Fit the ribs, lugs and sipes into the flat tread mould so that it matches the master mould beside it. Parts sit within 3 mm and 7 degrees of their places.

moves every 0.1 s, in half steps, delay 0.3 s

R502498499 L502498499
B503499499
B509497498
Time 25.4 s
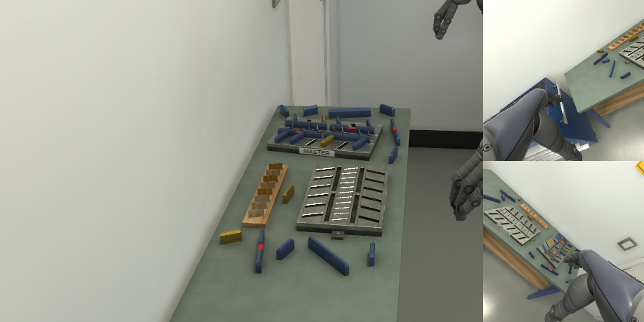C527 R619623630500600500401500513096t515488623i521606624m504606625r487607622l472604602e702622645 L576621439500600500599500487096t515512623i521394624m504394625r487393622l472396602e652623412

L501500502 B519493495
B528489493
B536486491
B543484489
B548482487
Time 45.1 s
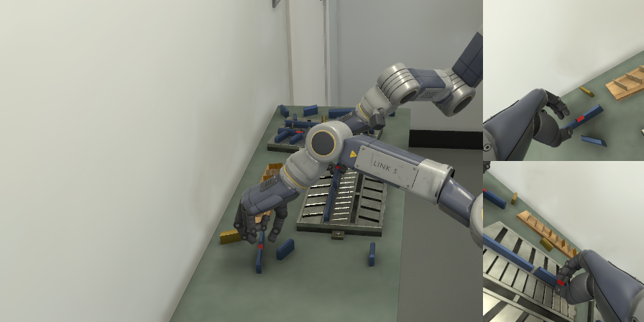C527 R539680583495600508404493528005t516535625i524554626m507555626r490543556l478541551e613659630 L495677515493600501599508492020t515471625i523436626m507436626r490460566l479461559e588647468

hold
R502498502
hold
R502498504 L502498504
hold
hold
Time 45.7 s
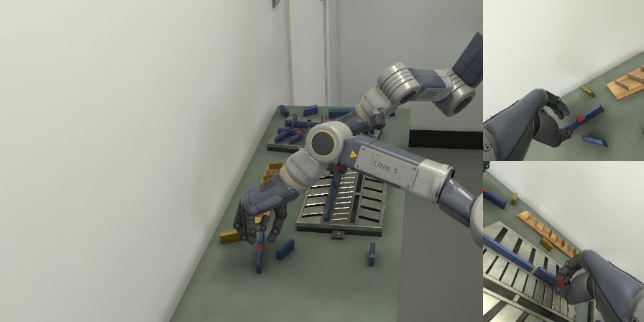C527 R539680583494600508404492528005t516535625i524554626m506555625r490543556l478541551e613659630 L495677515492600501599508492020t515471625i523436626m507436626r490460566l479461559e588647468

hold
R502500502502498500500 L501510512
R502502504504496502500 L498524522
R500506504 L498532524
R502508504 L498532518
R502506500 L501530514
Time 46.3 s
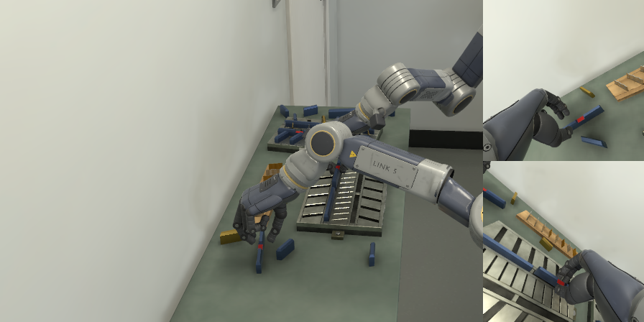C527 R539680584494599509404492527005t516535625i524554626m506555625r490543556l478541551e614659630 L495679517492600501599508492020t515471625i523436626m507436626r490460566l479461559e587648470

R502502496 L503524508t500495500i500505500m500505500
R502502498496498500500 L503512506i500506500m500506500
R502504502494498503500 Lt500495500i500506500m500506500
R502504504494498503500m500496499 Lt500495500i500506500m500506500
R502502504494498503500 Lt500495500i500506500m500506500
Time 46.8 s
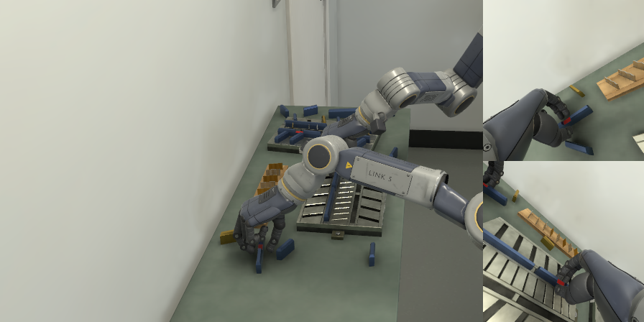C527 R538682583494599509404491526005t516535625i524554626m506555625r490543556l478541551e615660630 L494687521492600501599508492015t515469625i524438626m507438626r490460566l479461559e588651473

R504500502496500500500 L504498500t500497500i500504500m500501500
R504500502 Lt500495498i499503498m499503498
Lt501490496i499504497m499504497r500499498l500500498
L502496500t501487495i499506497m499506496r500500497
L502484500t501488496m500506497r500500497l501500497
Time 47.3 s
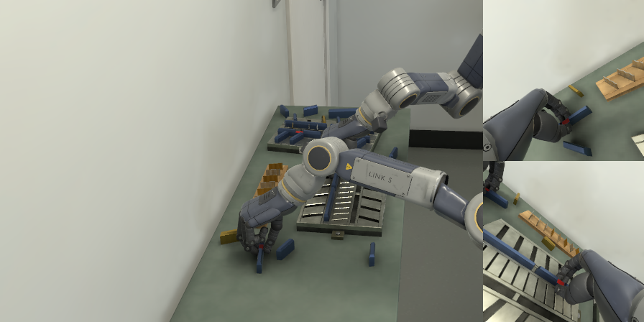C527 R538683584492600505404491525005t516535625i524554626m506555626r490543556l478541551e617661631 L494687521492600501599508492006t515465625i524444627m507443627r490460566l479461559e588651473

L502470500r500500497e489486491
L502456502r500500497l501500498
L504448504i498506498r500500497l500500498
L513450509
L524458514r500499497l500500498
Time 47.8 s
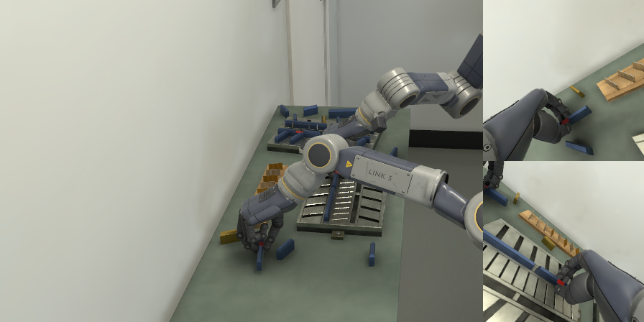C527 R538683584493600505404492525005t516535625i524554626m506555626r490543556l478541551e617661631 L494683520492600501599508492005t515464624i524444625m507444625r490460562l479461556e587649471

L528476515
L524490514r500499498l500499498
L515496509
Lr499499498l500499498
L504498502
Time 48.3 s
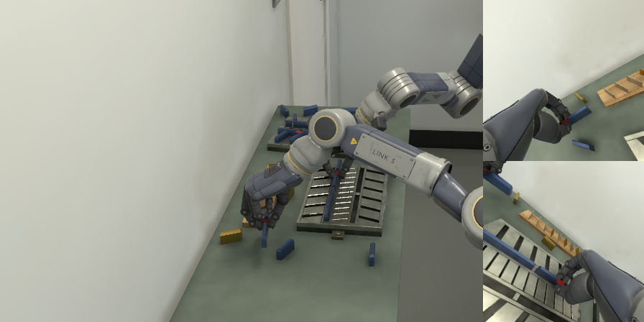C527 R538683584493600505404492525005t516535625i524554626m506555626r490543556l478541551e617661631 L499674523492600501599508492005t515464624i523444626m507444625r490459558l479460553e586648471

hold
Lr500498499l500499499
R502502502
R502504502t501510497i498493498m500497498
Rt500503499i499498499m500499499
Rt500499500i500501500m500501500
Rt500497500i500502499m500502500
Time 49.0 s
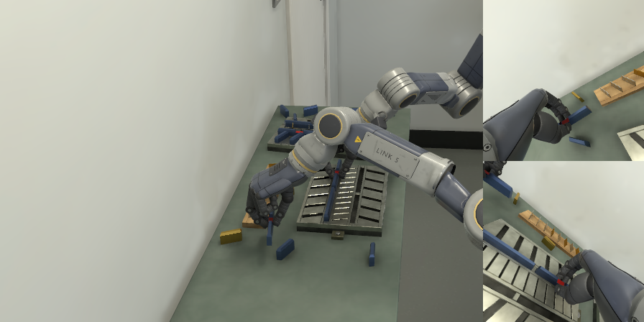C527 R538683584493600505404492525005t516535625i524555626m506555626r490543556l478541551e617661631 L500674524492600501599508492005t515464624i523444626m507444625r490457555l478458551e587648471

Rt500496500i500503500m500503500
Rt500495500i500504500m500504500
Rt500493501i500506500m500506500r500498504l500499504
R504504502t499492501r500499503l500499503
Rt499492501m500502500r500498507l501498506
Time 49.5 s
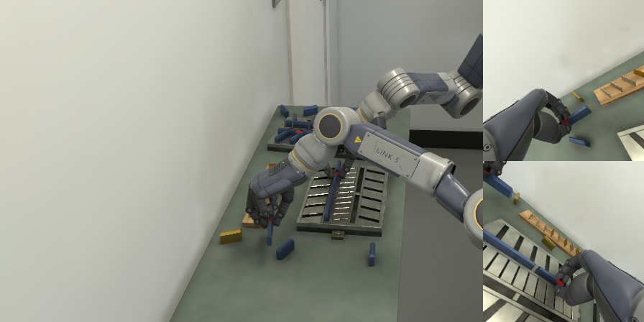C527 R538683584493600505404492525010t516534624i524559626m506559626r490543556l478541551e617661631 L500674524492600501599508492005t515464624i523444626m507444625r490457555l478458550e587648471

Rt499492501r500500504l500500503
R504500500t499492501m500499499r500500504l500500503
R504482500t498492501r500500502l500500502
R504462504500498500500t499492501i500501500m500501500r500500502
R506454519500490500500t500501500m500502500
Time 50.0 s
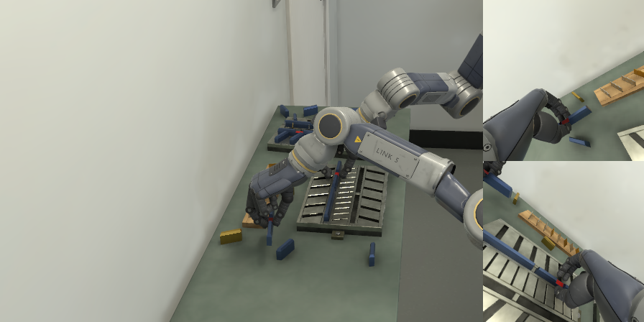C527 R538683584493600505404492525018t516530624i524563626m506563626r490541563l478540557e617661631 L500674524492600501599508492005t515464624i523444626m507444625r490457555l478458550e587648471

R508458539500482500500t500505500r500500501l501500501 L506496503
R512474557498474500500r500499501 L519496512498502500500
R515492567498466500500t500503500 L538496522e508506499
R515500571500464500500r500499501 L560494536498504500500e514512503
R515500571500464502500 L575494545496506500500e519516508
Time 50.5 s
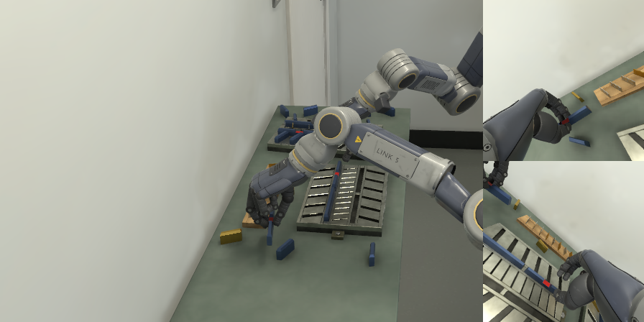C527 R539674591492600503401492512021t515528625i524564626m506564625r490541565l478540559e620661635 L501674525492600501599508491005t515464624i523444626m507444625r490457555l478458550e587649471

R515502571498464500500 L583494550496508500500e517518512
R513502571498464500500 L583494550496508500500e516518514
R513502573500464500500 L583496550496508498500e510518517
R513502571500464500500 L586496552496506498500e506516519
R513502571500464500500 L585496550494506499500
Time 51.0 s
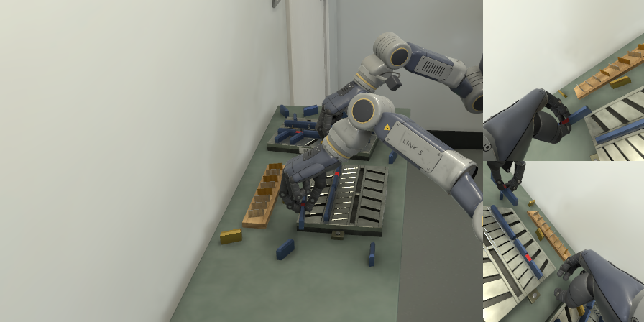C527 R543674610492600500403492479020t515529625i524564626m506564625r490540566l479540559e636663642 L520673536491600498599508486005t515464624i523444626m507444625r490457555l478458550e593653473

R513500571500464500500 L579498546496506498500
R515502569500464498500 L564510538498506498500
R515502569500464498500 L545524526498504500500
R513500569500464500500 L523532512498502500500
R513500569500464500500 L508530503
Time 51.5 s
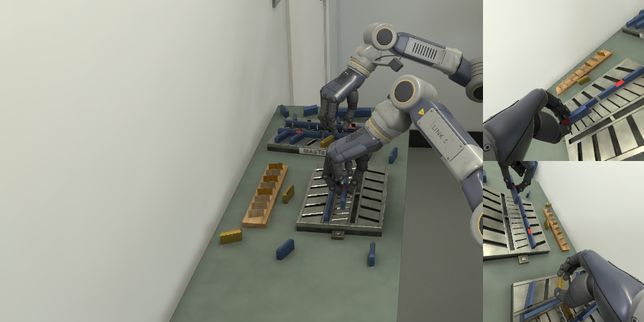C527 R546675630493600497415492447020t515529625i524564626m506564625r490540566l479540559e640659652 L541673549492600495598507480005t515464624i523444626m507444625r490457555l478458550e595658479

R513502567500464500500 L504516500
R513502569500464500500 L502504498
R513502569500464500500
R513500567500464500500
R513500567502464500500e468448537
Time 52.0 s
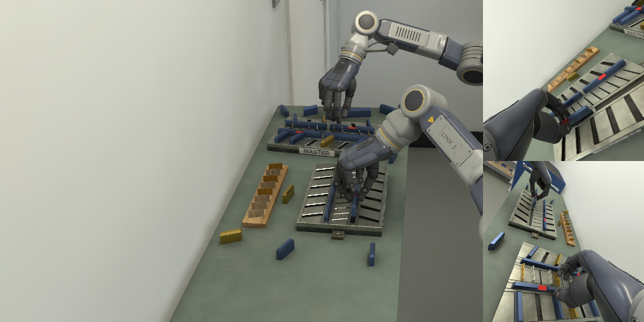C527 R549676649494600494438492422020t515529625i524564626m506564625r490540566l479540559e637651662 L544679551492599494597507479005t515464624i523444626m507444625r490457555l478458550e599660479

R513500569502464500500
R515502569500464498500
R513502567500464498500
R512500561502466500500
R511500553502472500500
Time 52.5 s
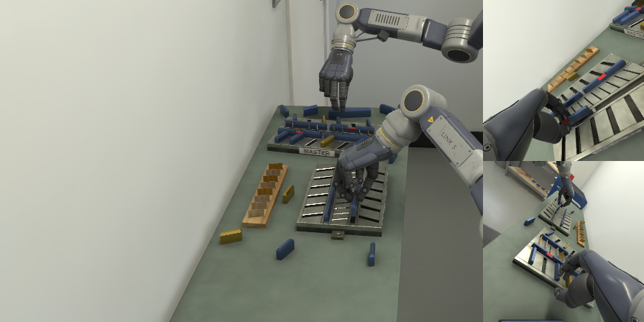C527 R552677668497600492468492406020t515529625i524564626m506564625r490540566l479540559e628637670 L544679551492599494597507479005t515464624i523444626m507444625r490457555l478458550e599660479

R510500539502480500500
R506498523502486500500
R505498510502492500500
R502498502
R502498500500500500500
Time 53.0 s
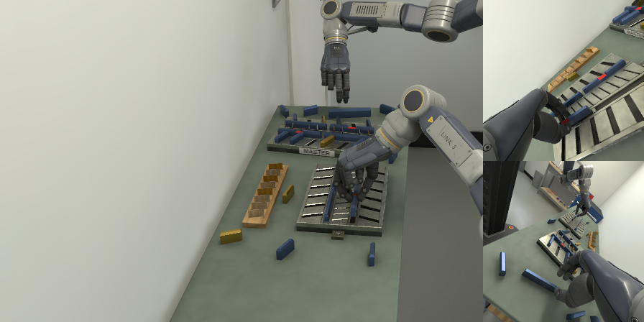C527 R554677681499600492491492401020t515529625i524564626m506564625r490540566l479540559e617626672 L544679551492599494597507479005t515464624i523444626m507444625r490457555l478458550e599660479

R502498498
hold
hold
hold
R504498496 L502498496
R503498494 L501498494
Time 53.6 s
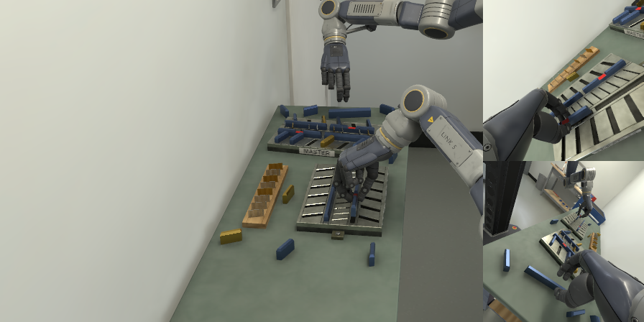C527 R554677682499600492492492401020t515529625i524564626m506564625r490540566l479540559e616625672 L544679551492600494597507479005t515464624i523444626m507444625r490457555l478458550e599660479

hold
hold
hold
R511510491 L502502498
R519524486 L502504498502502502500
R521532488 L502506498502500502500
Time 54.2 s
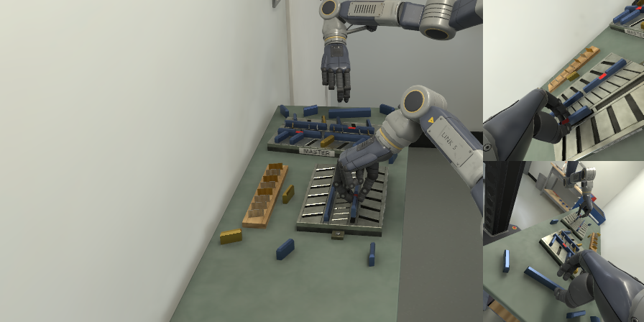C527 R555677681499600492492492401020t515529625i524564626m506564625r490540566l479540559e617625672 L544679550492600494597507479005t515464624i523444626m507444625r490457555l478458550e599660478

R519530490 L502506498
R514528495 L502506500e494498499
R510524497t500505500i500495500m500496500 L502504502
R504512498t500506500i500494500m500495500 L502504502502502500500
Rt500506500i499494500m500495500 L502506498506502499500
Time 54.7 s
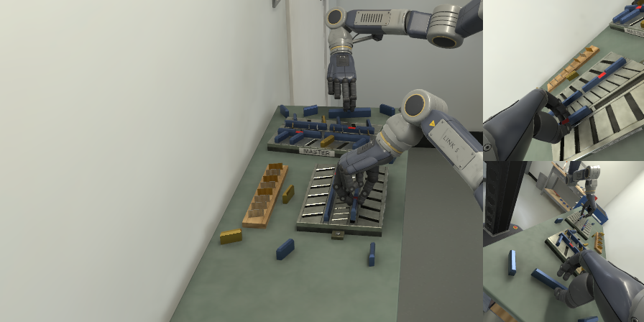C527 R559685679499600492492492401020t515529625i524564626m506564625r490540566l479540559e622632671 L544681550491599495597508479005t515464624i523444626m507444625r490457555l478458550e600659477

Rt500505500i499494500m500495500 L502506496508502497500
Rt500505500i500494500m500495500 L502504496506502497500
Rt500500499i500493500m500495500 L502502496504500500500
Ri500499499m500497500
Rt501508498i499495498m500498499
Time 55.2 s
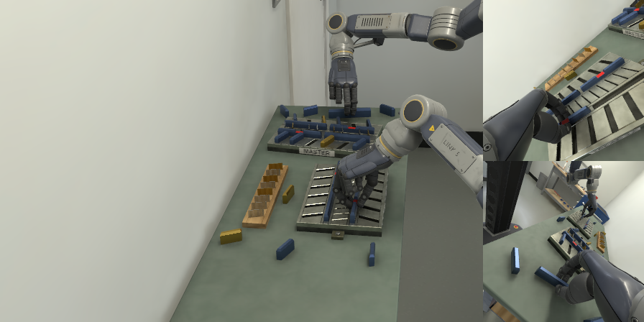C527 R559686679499600492492492401007t515535625i524556626m507557625r490540566l479540559e622632671 L544683551493600499597507478005t515464624i523444626m507444625r490457555l478458550e602659475

R502496498t501514496m499498498r500500498l500500498
R502482498t502517496i498494498m499496498r500500497
R504466498t502515496i498493497m499495497l501500497e505488510 Lt501488496m499505498
R504452498t502513496i498492497m500494497r500500497e507484513
R504446500r500500497l501501498
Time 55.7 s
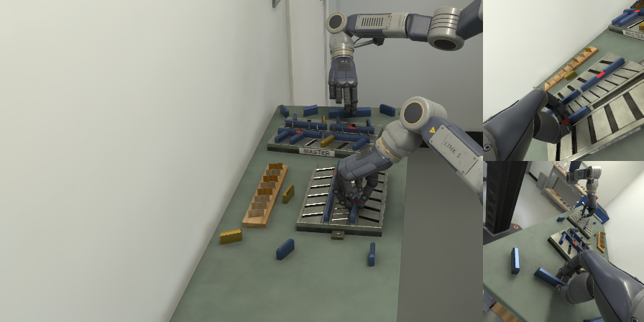C527 R559685679499600492492492401005t514536624i524555626m506557626r490540564l478540558e622632671 L544683551493600500597507478005t515464624i523444626m507444625r490457555l478458550e603659475

R502456500l500500498
R502468498r500500497l500500498
R502482496
Rr500501497l500501498
hold
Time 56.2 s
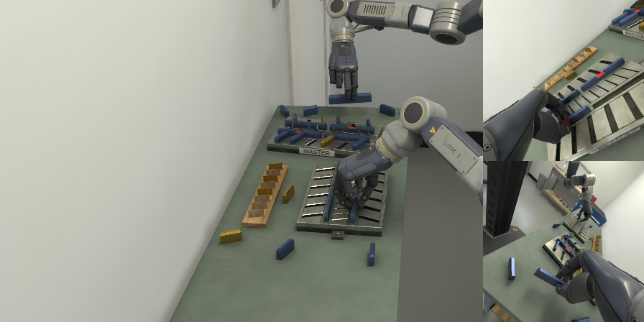C527 R559675679499600492492492401005t514536625i524555626m507556625r490540560l479540554e624629674 L544683551493600500597507478005t515464624i523444626m506443626r490457555l478458550e603659475

R502498498
R502498496500502500500r500501499l500501498
R500496484500508500500 L502500498
R499496468500516500500 L502502498t501491497i499505498m500504498
R499496452500524502500r500501499 L502504498t500497499i500502499m500501499
R498496438500532502500 Lt500501500i500499500m500499500
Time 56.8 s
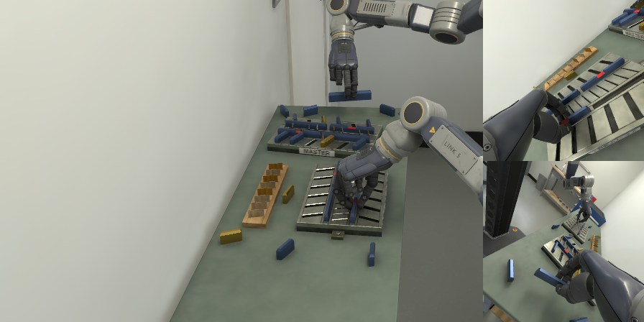C527 R559674679499600492491492401005t514536625i524555626m507556625r490541557l478541551e625630674 L544683551493600500597507478005t515464624i523444626m506443626r490457555l478458550e603659475

R497496430500536502500e544550477 Lt500502500i500498500m500498500
R495496428500536500500e542546474 Lt500504500i500497500m500497500
R495496428500536500500e535546470 Lt500506501i500496500m500496500
R497496428500536502500 L502498498t500507501i500496500m500496500r500502504l500502504
R497496430500536502500 L502480498t500508501l500501503
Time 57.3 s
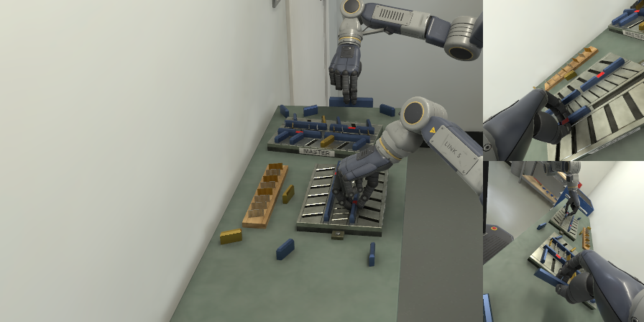C527 R558674664496600493465492407005t514536625i524555626m507556625r490542556l478542551e637643668 L544683551492600500597507478007t514464624i524442626m506441626r490457555l478458550e603659475

R497496430500536502500 L499462494500502500500t500507501i500498500r500502507l501502506
R497496428500534502500 L484456482500508500500t501501500r500500504l501501503
R497496428500534500500 L464460465500512500500r500500504
R495496428500536500500 L442478448500518500500t500498500r500500502l500500502
R495496428500536502500e510528459 L429498435502522500500r500500502
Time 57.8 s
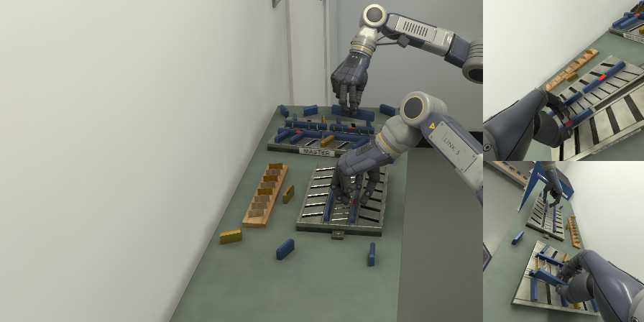C527 R557673645493600496435492424005t514536625i524555626m507556625r490542556l478542551e644656657 L543678550493600500597507477020t515472625i524437626m506437626r490459561l478460555e600658475

R497496428502536502500e508524459 L424506429502524502500r500500502
R497496430502536500500 L424506429502524502500l500500502
R497496430500536500500 L424506429502524500500r500501501
R497496430500536502500 L425506433502524500500r500501501l501500501e480452464
R495496430502536502500 L431504439502522502500e477456472
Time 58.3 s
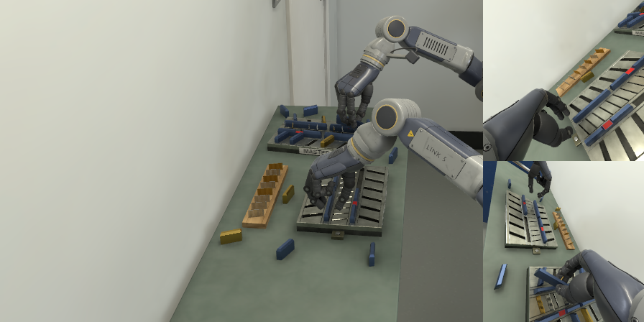C527 R555673626492600499414492450005t514536625i524555626m507556625r490542556l478542551e646663645 L526675534493600502591507458019t515471625i524437626m506437626r490459565l478461558e599648462

R497496432502536500500 L440502446502520502500
R497498432500536500500 L456500460500514502500
R497498432500536500500 L473500475500508502500
R497498432502536500500 L489500489
R495496434502536502500 L498498496500502500500
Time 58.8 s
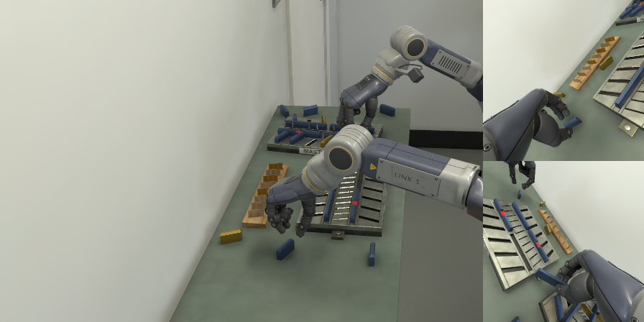C527 R554672607492600503402492482005t514536625i524555626m507556625r490542556l478542551e641667636 L507677517494600505580508441019t515471625i524437626m506437626r490460566l479461559e593638456

R495496434502536502500 L502498500
R495498434500534500500
R498508444500528500500
R500520458500522500500
R502528476500514500500
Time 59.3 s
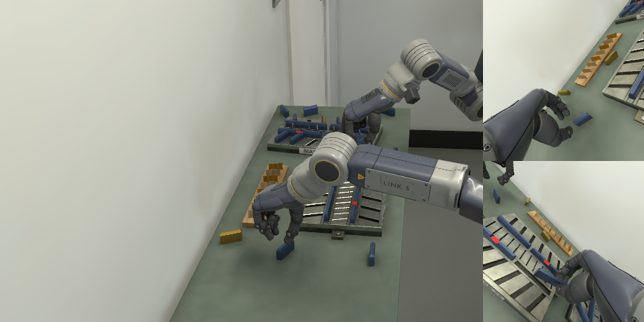C527 R552672588493599507402492515005t514536625i524555626m507556625r490542556l478542551e623663631 L504677515494600505578508439019t515471625i524437626m506437626r490460566l479461559e593637456

R501528492e504502498
R502518502t503513496i498492497m499493497r499501499e507502505
hold
hold
R504498500
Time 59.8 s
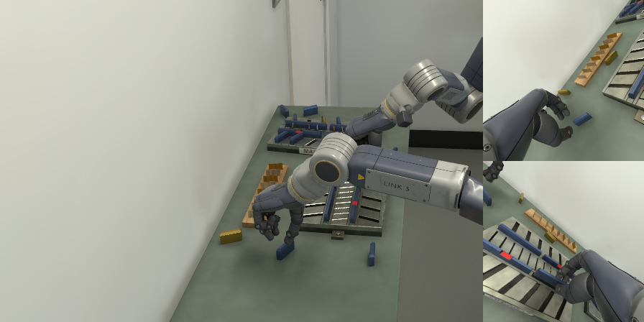C527 R551679580494599508405492529005t514536625i524555626m507556625r490542556l478542551e620663628 L504677515494600505579508439019t515471625i524437626m506437626r490460566l479461559e593638456

hold
hold
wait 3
R502498504 L505498506
hold
R502498504
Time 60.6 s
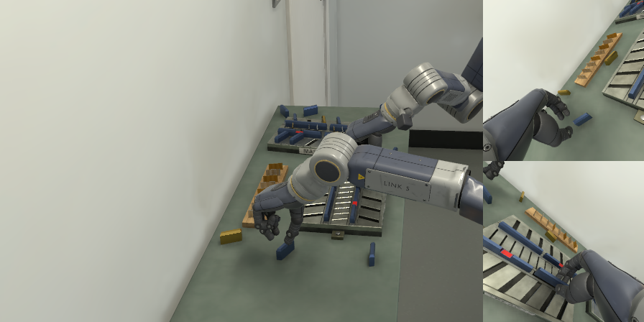C527 R551679580494600508405492529005t515536625i524555626m506556625r489543556l478542551e620663628 L504677515494600505579508439019t515471625i524437626m506437626r490460566l479461559e593638456

hold
hold
R502500500500498500500 L505510512
R502502500502496500500 L510522521
R502506502 L510530523
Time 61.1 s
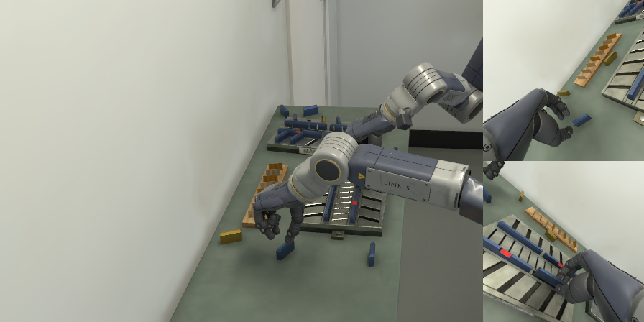C527 R551679580494600508405492529005t515536625i524555626m506556625r489543556l478542551e620663628 L504677516494600505579508439019t515471625i524437626m506437626r490460566l479461559e593638456

R500506504 L510530519
R500506500 L507528513
R502504496 L507524507t500495500i500505500m500505500e502506504
R502504498496498502500 L504512504t500494500i500506500m500506500
R502504502494498503500 Lt500494500i500506500m500506500
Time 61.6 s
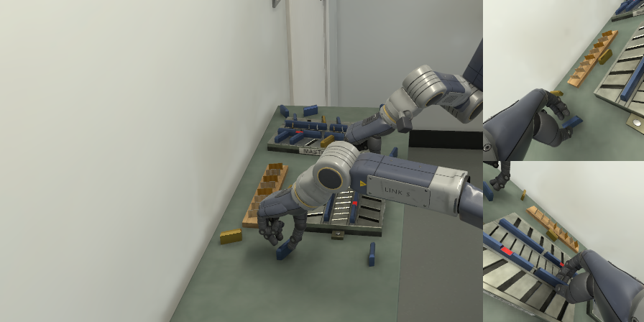C527 R551681580494599509404492527005t515536625i524555626m506556625r489543556l478542551e621663628 L506685520494600505579508439019t515471625i524437626m506437626r490460566l479461559e594642459

R502504504494498503500 Lt500494500i500507500m500506500
R502506504494500503500 Lt500494499i500507499m500506499
Lt500497499i500503499m500502499
R502498502498500500500 Lt501492497i499503498m500503497r500500499l500500499
L502500502t501487496i498504498m500505497r500500497l500500497
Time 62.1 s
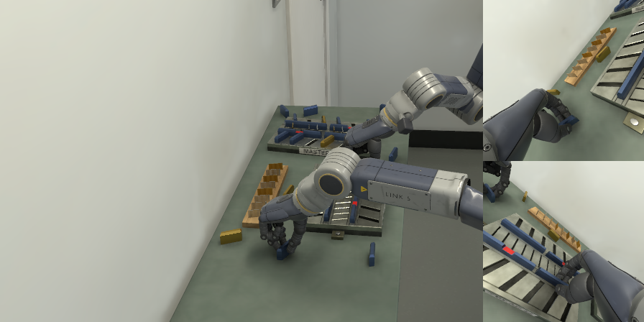C527 R551683580493600505404492527005t515536625i524555626m506556625r489543556l478542551e625665628 L506686520494600505579508439006t515465625i524444626m506444627r490460566l479461559e594642459

L502496502t502486495i498505498
L502486502m499506497r500500497l501500497
L502472502t502488496i499506498r500500497l501499498
L504458502r500500497l501499498
L506450501r500500497l500500498
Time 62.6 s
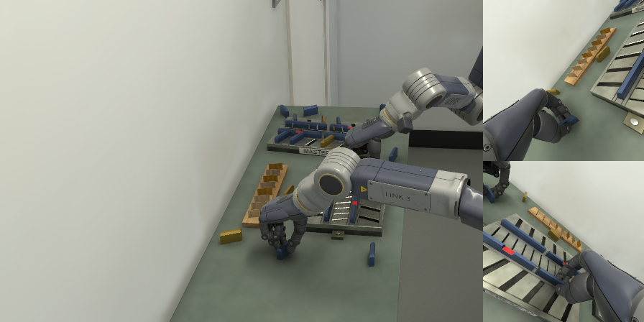C527 R551683580493600504404492527005t515536625i524555626m506556625r489543556l478542551e625665628 L506686520494600505579508439005t515464624i524444626m507444626r490460563l479461556e594642458

Rt501513496 L515454507
L525462511t501488496r500499497l500500498
L529478513
L525492511
L515498507r499499498l500499499
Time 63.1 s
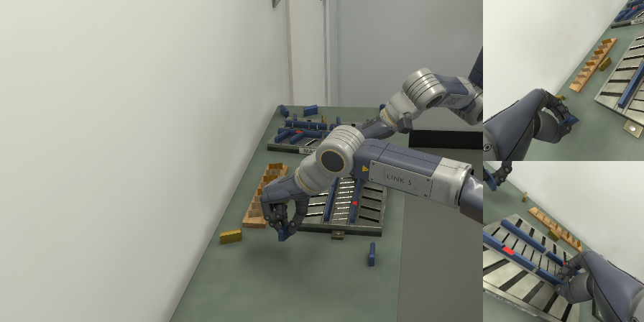C527 R551683580493600504404492527005t515536625i524555626m506556625r489543556l478542551e625665628 L509675522494600505579508439005t515464624i524444626m506444625r490460559l479460553e593639456

L506498503
hold
Lr500498499l500499499
hold
Re484488520
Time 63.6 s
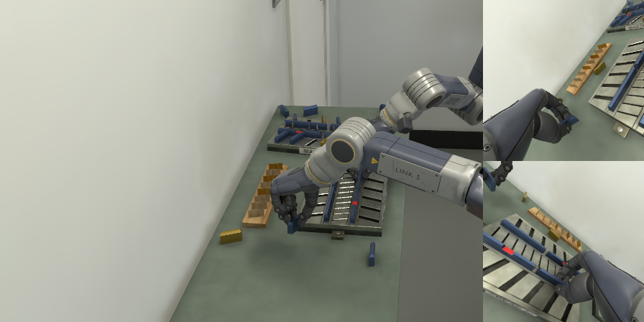C527 R551683580493600504404492527005t514536625i524555626m506556625r489543556l478542551e625665628 L512674523494600505579508439005t515464624i524444626m506444625r490458556l478459551e595639456

Re468476539
Re458468544
Re454462545
Re454458543
Re454454539
Re453452535
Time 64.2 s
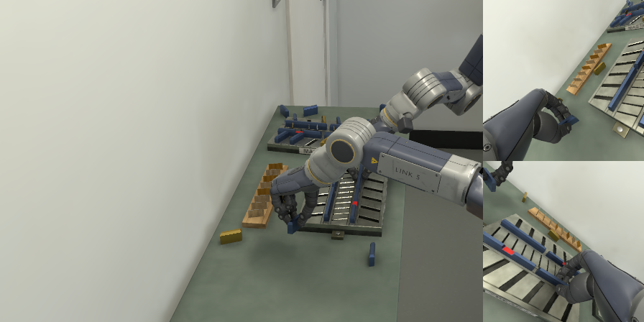C527 R551683580493600504404492527005t514536625i524555626m506556625r489543556l478542551e617659637 L512674523494600505579508439005t515464624i524444626m506444625r490457556l478458551e595639456

R502500502e468466523
Re487486509
Le498494496
hold
hold
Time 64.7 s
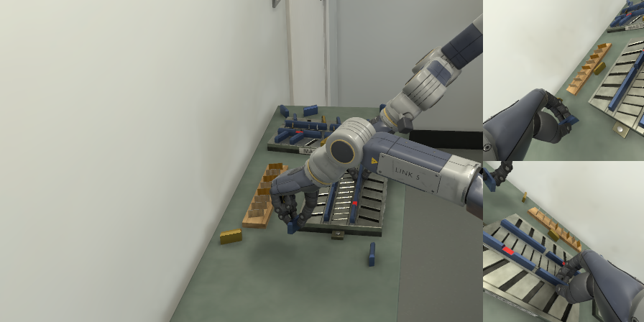C527 R551683580493600504404492527005t514536625i524555626m506556625r489543556l478542551e608649644 L512674523494600505579508439005t515464624i524444626m506444625r490457556l478458551e595639456

R502502502 L511498505500506500500
R502504502t501510497i498494497m500495497 L517498506498516502500
Rt500503499i499498499m500498499 L523496510498524502500
Rt500499500i500501500m500501500 L529496513498530502500
Rt500497500i500502500m500502500 L532496515498534502500
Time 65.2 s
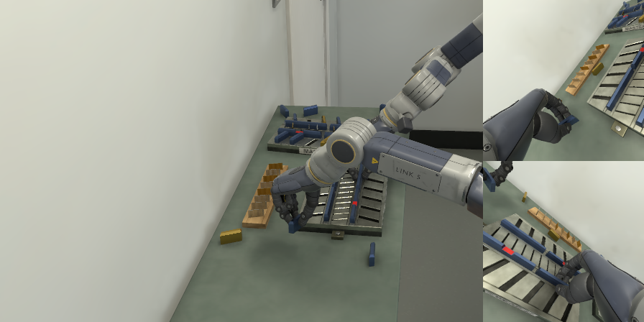C527 R551683580493600504404492527005t514536625i524555626m506556625r489543556l478542551e608649644 L513674524493600505575508434005t515464624i524444626m506444625r490457556l478458551e595639455

Rt500496500i500503500m500503500 L534496515498536502500
Rt500495500i500504500m500504500 L534496515498536502500e497490494
R504500502t500493500i500506500m500504500r500498504l500498504 L534496515498536502500e495488494
R504482502m500503500r500499504l500499503 L533498513498536502500e496492496
R505462506t501493501m500503500r500498507l501498506 L534498515498536502500i498507497m500505498
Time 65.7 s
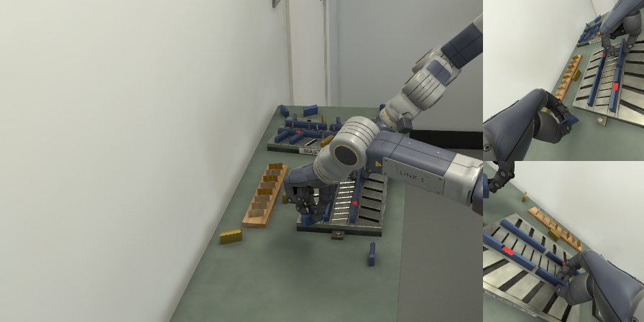C527 R551683580493600504404492527010t515534624i524559626m506560626r489543556l478542551e608649644 L522673527493600505550508414005t515464624i524444626m506444625r490457556l478458551e596637454

R511454525500494500500t501499500l501499503 L534496515498534504500
R517458549500486500500t500501500r500500504 L534496515500534504500
R526476576500482500500t500503500r500500502l500500502e560486580 L534496515500536502500
R532494593500478500500t500502500r500500502e592482593 L534496515498536502500
R534502599498476500500e614476593 L534496515498534502500
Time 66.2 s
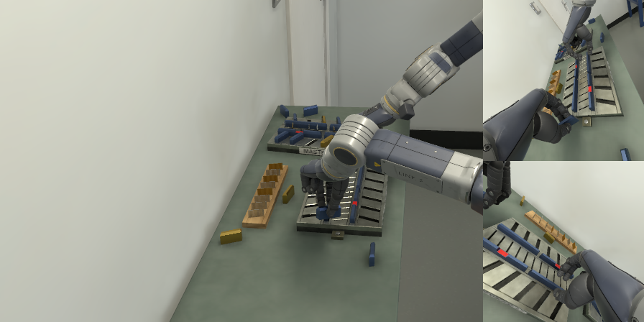C527 R552675586493600504403492522021t515528625i524564626m506564626r490540563l478539556e610647649 L530673531491599507519508402005t515464624i523444625m506444626r490457556l478458551e595636453

R534502599498474500500r500500502l501500502e621464584 L534496515500534504500
R534502599500476500500e622450574 L531498513500536504500
R534502599500476500500e621436562 L533498511500536502500
R534502599500476500500e616422551 L533498511500536502500
R532502599498476500500 L531496513500534502500
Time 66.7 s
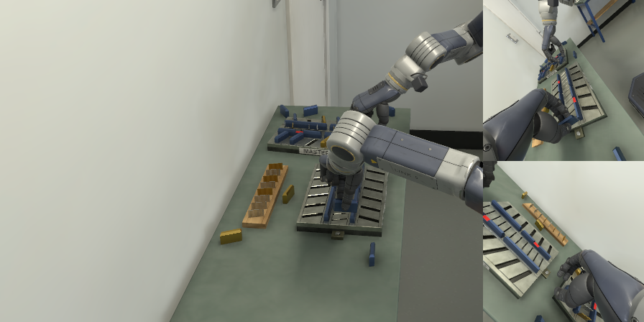C527 R561675612492600501400492499019t515530625i524564626m506564626r490540566l479539559e640639673 L538673535491599509485508401005t515464624i523444625m506444626r490457556l478458551e592635454

R532502597498476498500 L531496513502534502500
R532502597500476498500 L531500511502534502500
R531502589500476500500 L525508510500528502500e486496505
R526502582498480500500 L519518506500520502500e492500505
R524500580498482500500 L512524503502512502500e497506506
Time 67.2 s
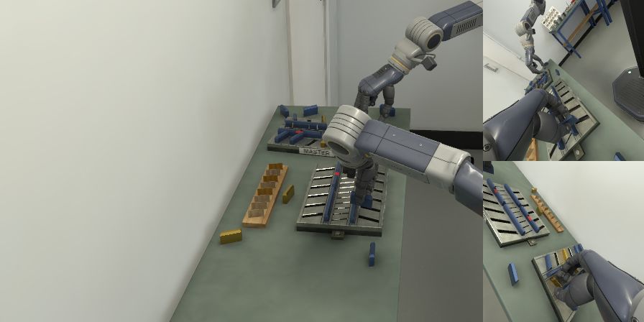C527 R570676638493600499403493476019t515530625i524564626m506564626r490540566l479539560e666613683 L547672538492599513453508412005t515464624i523444625m506444626r490457556l478458551e588635456

R526500580500480500500 L508526501500506500500e501510506
R528500580500478502500 L504522500e503510506
R531502585498476500500 L502512500e500504504
R531502589500474500500
R529502584500476500500
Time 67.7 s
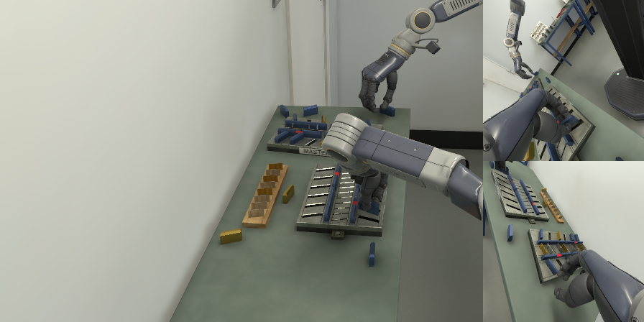C527 R576676662493600498409492459019t515530625i524564626m506564626r490540566l479539560e676604682 L550678539493599514444508418005t515464624i523444625m506444626r490457556l478458551e588636458

R525502572500480500500
R520500554500486500500
R514500535500490500500e486500505
R506500516
hold
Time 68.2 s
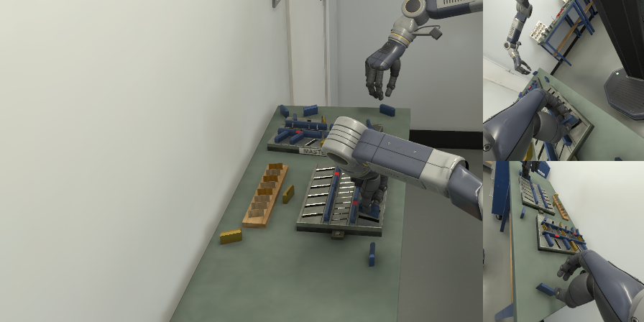C527 R583677683493600495419491442019t515530625i524564626m506564626r490540566l479539560e678613680 L550679539493599514444508417005t515464624i523444625m506444626r490457556l478458551e588636458

hold
hold
hold
hold
R502498496 L502500498
L502500496
